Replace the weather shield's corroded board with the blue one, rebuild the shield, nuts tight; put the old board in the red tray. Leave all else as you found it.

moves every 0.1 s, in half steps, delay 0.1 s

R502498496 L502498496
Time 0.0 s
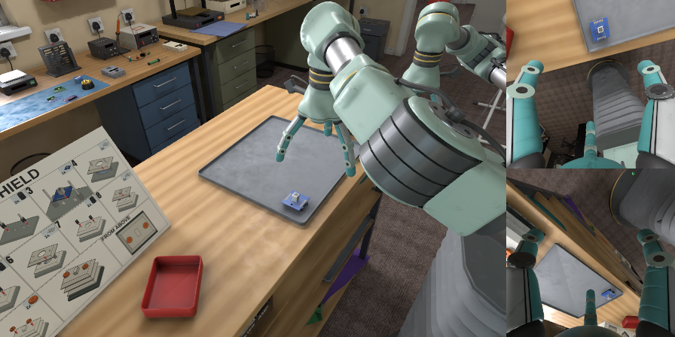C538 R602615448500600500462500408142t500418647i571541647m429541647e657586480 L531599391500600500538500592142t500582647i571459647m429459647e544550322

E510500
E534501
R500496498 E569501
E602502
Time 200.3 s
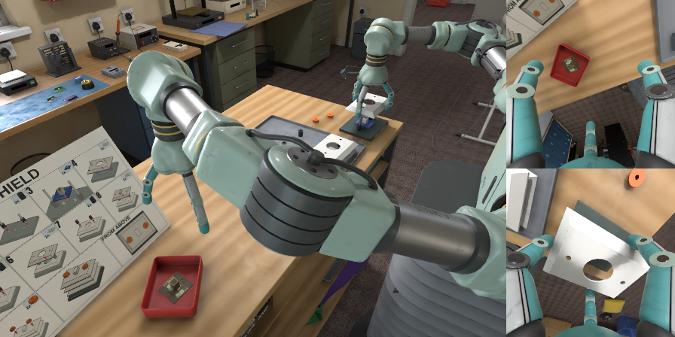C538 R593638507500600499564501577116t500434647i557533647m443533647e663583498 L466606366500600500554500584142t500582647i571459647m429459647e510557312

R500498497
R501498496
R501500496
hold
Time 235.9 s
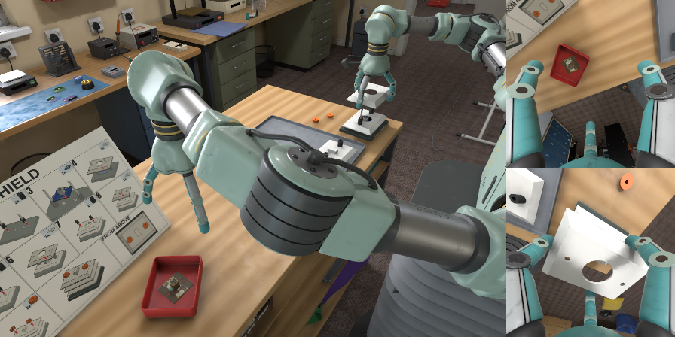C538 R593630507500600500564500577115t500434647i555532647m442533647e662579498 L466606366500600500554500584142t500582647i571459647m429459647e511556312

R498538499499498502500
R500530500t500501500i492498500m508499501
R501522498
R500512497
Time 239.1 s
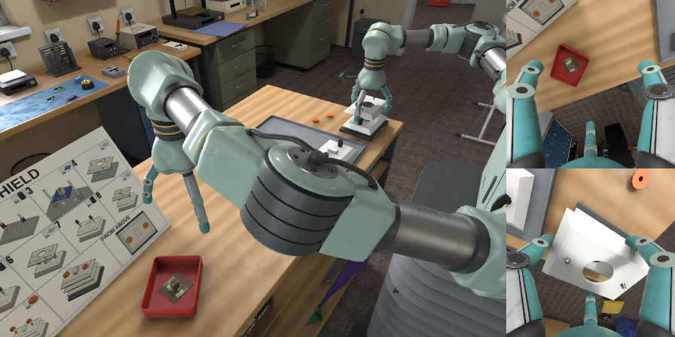C538 R592643507500600499563501578116t500434647i555532646m442533647e662585499 L466606366500600500554500584142t500582647i571459647m429459647e511556312

R501532498
R501522498i492498501m508499501
hold
hold
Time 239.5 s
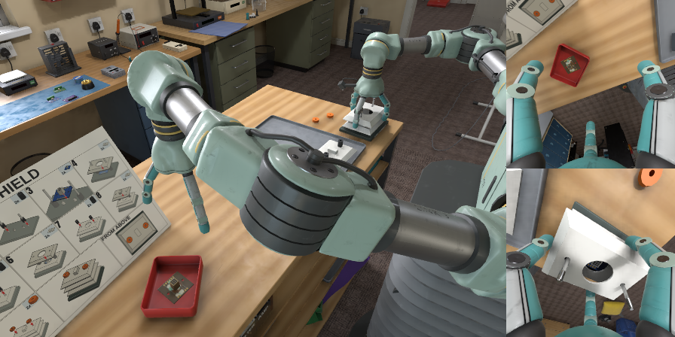C538 R592649507500600499563501578116t500434647i555532646m442533647e662587499 L466606366500600500554500584142t500582647i571459647m429459647e511557312

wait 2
Ri494498501m506499501
R501494498t500501500i498499500m502500500
Rt500499500i501500500m499500500
R503492497t500497500i502501500m498501500
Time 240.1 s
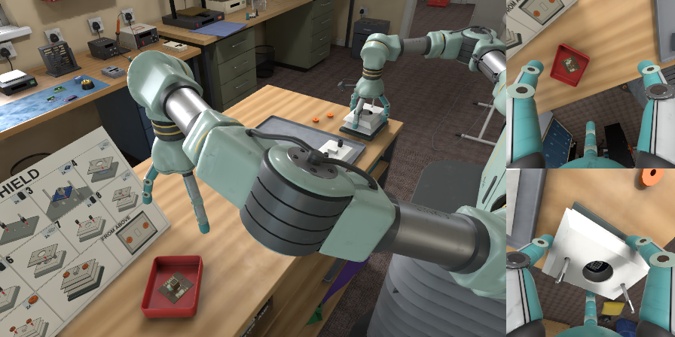C538 R592649507500600499563501578117t500434647i556532646m441534647e663587499 L466606366500600500554500584142t500582647i571459647m429459647e511556312

Rt500496500i503502500m497502500
R501490496t500495500i503503500m497502500
R500476497t500489500i512507500m490506500
R500460497t500490500m492505500
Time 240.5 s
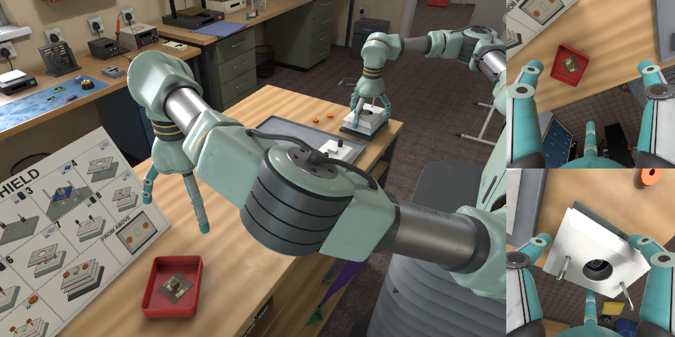C538 R592647507500600499563501578130t500426647i562536646m436537647e663587499 L466606366500600500554500584142t500582647i571459647m429459647e511557312

R501442498
R503434497
R501426498
R501430498
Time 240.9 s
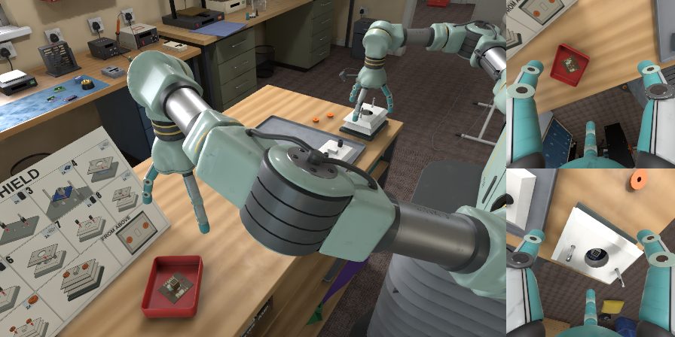C538 R592637507499600499563501578142t500420647i570540646m430540647e663582498 L466606366500600500554500584142t500582647i571459647m429459647e511556312

R501450498
hold
hold
R500496497
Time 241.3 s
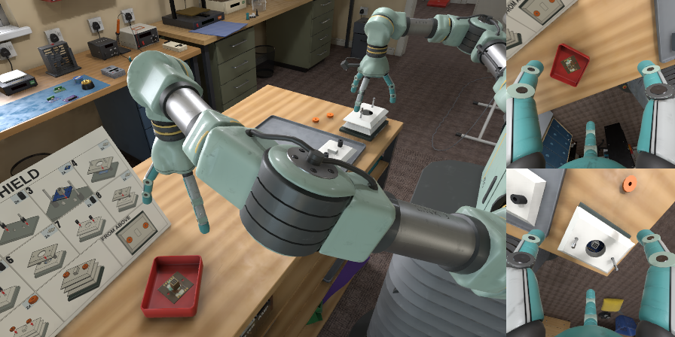C538 R592631507500600499563501578142t500420647i570540646m430540647e662580498 L466606366500600500554500584142t500582647i571459647m429459647e511556312

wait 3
R490488484t500508500i492495501m507496500
R475480465t500512500i489493501m510494500
R451478440i489494500m510494499
R434484420500502500500t500508499i491495499m509495499
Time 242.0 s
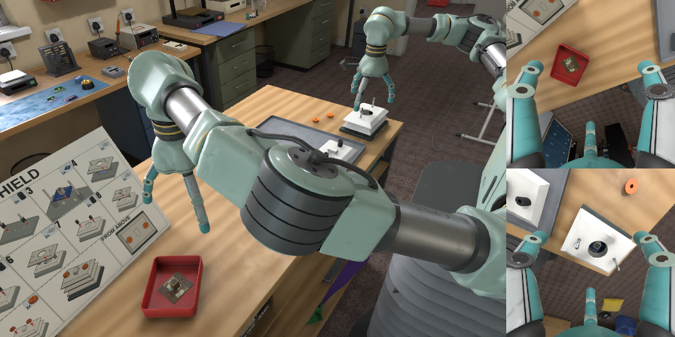C538 R590630505499600499563501578130t500427647i563536647m436537647e660579498 L466606366500600500554500584142t500582647i571459647m429459647e511557312

R422494407t500505500i491495500m510494500
R420502403500502500500t500505500i490494500m511494500
R422518404500502500500t500506500i489494500m511494500
R426534411t500507500i490494500m511494500
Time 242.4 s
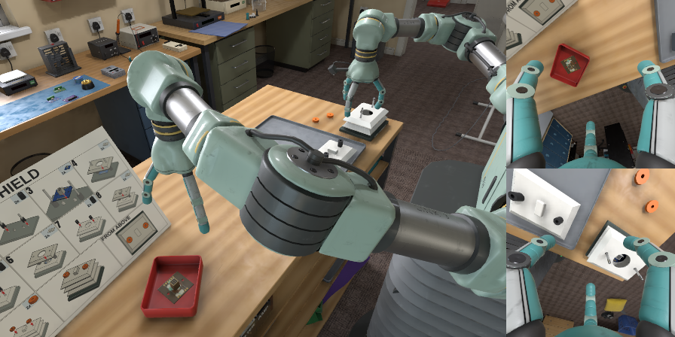C538 R578628490500600499563501577107t500435647i552530647m448530646e648577498 L466606366500600500554500584142t500582647i571459647m429459647e511556312

R442552429500502500500t500508500i490494500m511494500
R462564452t500508500i490494500m511494500
R482556474t500509500i490494500m510494500
R493540489t500509500i490494500m510494500
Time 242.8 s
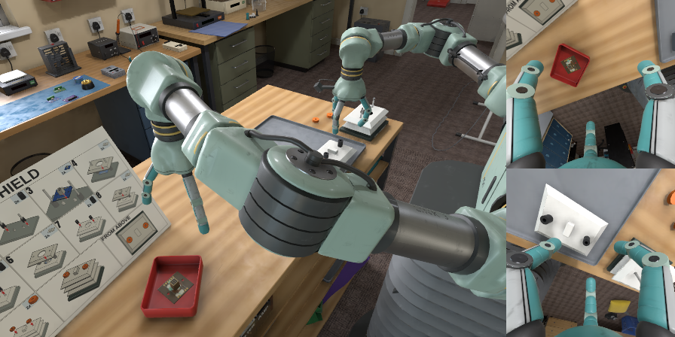C538 R567636477500600500564500577081t500445647i540523647m461523646e634581497 L466606366500600500554500584142t500582647i571459647m429459647e511556312

R498518496t500509500i489494500m510494500
Rt500512500i489494500m510494500
Rt500512500i490494500m509494500
Rt500512500i495497500m504497500
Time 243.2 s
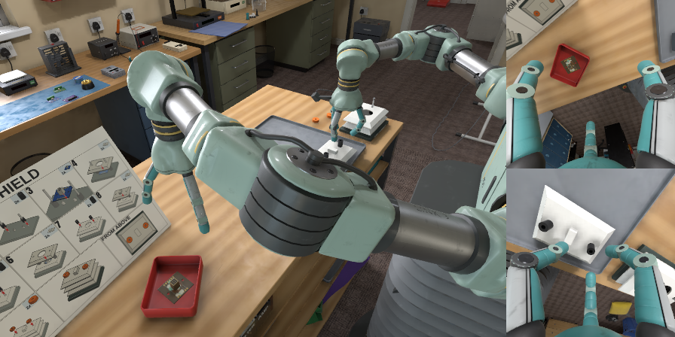C538 R565642475500600500564500576052t500459647i526515647m474515647e633584497 L466606366500600500554500584142t500582647i571459647m429459647e511556312

Rt500513500i496498500m504498500
Rt500507500m501500500
Rt500511496i484491493m516491493
R503498500t500504500i499500500m501499500
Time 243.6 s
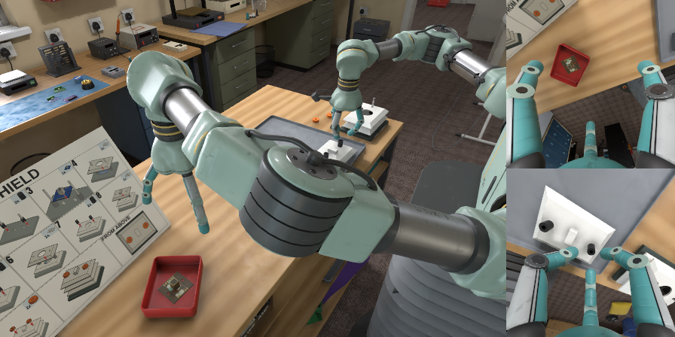C538 R565642475500600500564500577035t500472647i521512647m478513646e633584497 L466606366500600500554500584142t500582647i571459647m429459647e511556312

Rt500512496i487492493m513492494
R503498500t500522489i478487484m523487484
Rt500498501i506503502m494503502
hold
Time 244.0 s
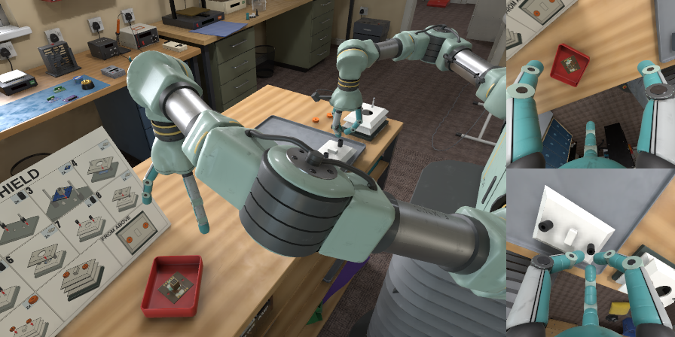C538 R565642475500600500564500577000t500489640i506502638m494502639e633584497 L466606366500600500554500584142t500582647i571459647m429459647e511556312

hold
R503514500m493505503
R503530500i503502501
R504540498
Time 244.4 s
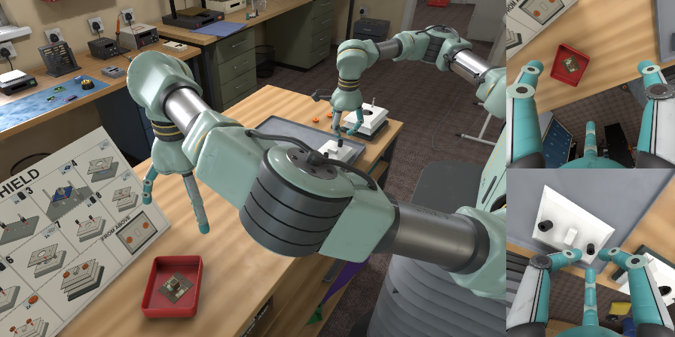C538 R565643476500600500564500577030t500476646i520511646m480511646e633584497 L466606366500600500554500584142t500582647i571459647m429459647e511556312

R503536497
R503526497
R501518498
R501512498
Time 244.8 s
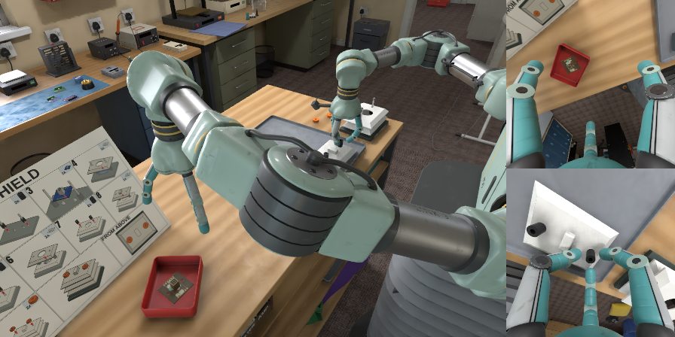C538 R566649475500600500564500577032t500476646i521512646m479512646e633588497 L466606366500600500554500584142t500582647i571459647m429459647e511556312

R500508500
R501504498
R503502500
hold
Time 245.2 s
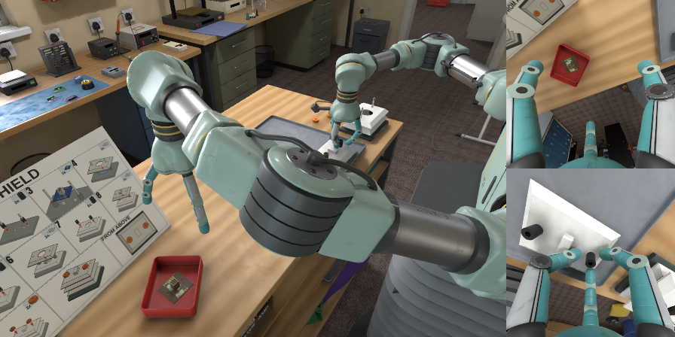C538 R566652475500600500564500577032t500476646i521512646m480512646e633590497 L466606366500600500554500584142t500582647i571459647m429459647e511556312

R503500500
hold
R501498498
hold
Rt500504500i497498500m503498500
Ri496498500m504498500
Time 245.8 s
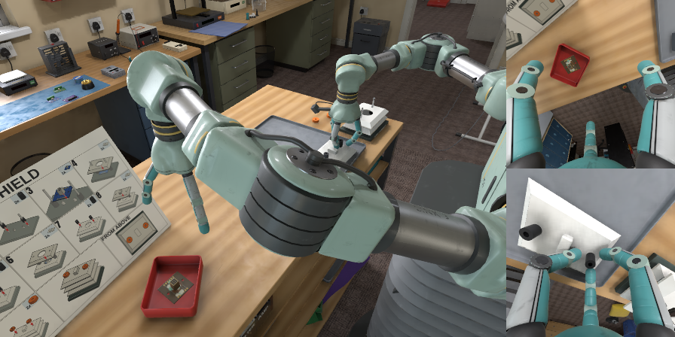C538 R566652476500600500564500577031t500476646i520512646m480512646e633590497 L466606366500600500554500584142t500582647i571459647m429459647e511556312

Rt500505500i496498500m504498500
Rt500505500i496498500m504498500
Rt500504500i496498500m504498500
Rt500505500i496498500m504498500
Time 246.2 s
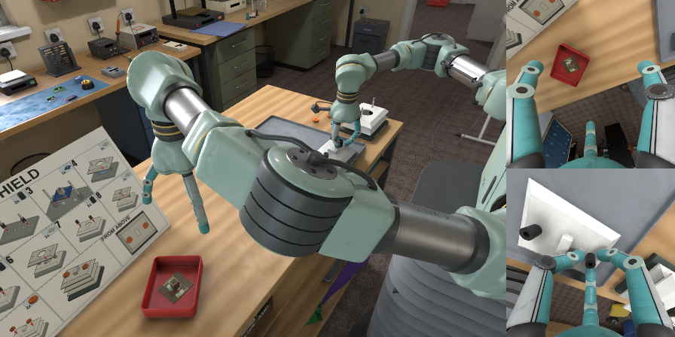C538 R566652476500600500564500577021t500482646i516509647m484509646e633590497 L466606366500600500554500584142t500582647i571459647m429459647e511556312

Rt500505500i496498500m504498500
Ri496498500m504497500
Rt500505500i496497500m504497500
Rt500502499i497498498m503498498
Rt500505497i493496496m507496496
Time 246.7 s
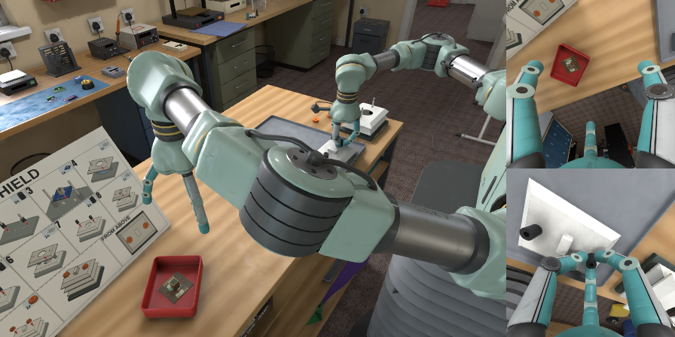C538 R566652476500600500564500577012t500487647i513507648m488507648e633590497 L466606366500600500554500584142t500582647i571459647m429459647e511556312

Rt500506496i491495494m508495494
Ri492496496
Rm508496496
R501494498
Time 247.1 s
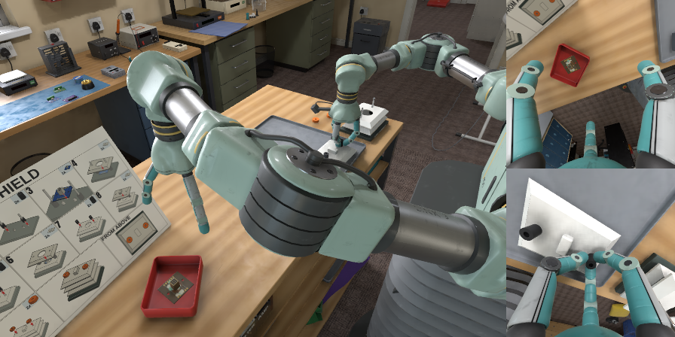C538 R566652476500600500564500577011t500487646i512507646m488507646e633590497 L466606366500600500554500584142t500582647i571459647m429459647e511556312

R503476500
R505454504
R518432518
R534422537
